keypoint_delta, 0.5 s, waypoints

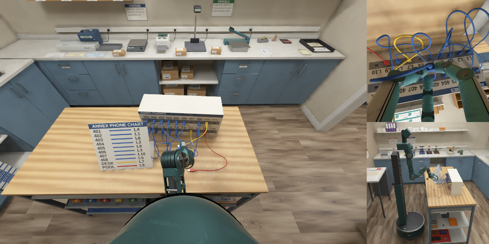R -13 668 372, -12 66 74, -80 -51 33, 14, tips 0 -9 153, 18 10 155, -14 8 153. Base. Head 0 50. Camera 828, 0 77 64, 100 0 0

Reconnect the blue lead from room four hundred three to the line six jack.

R510501573526495502551508500t500508496i487492494m500500500 B500500500
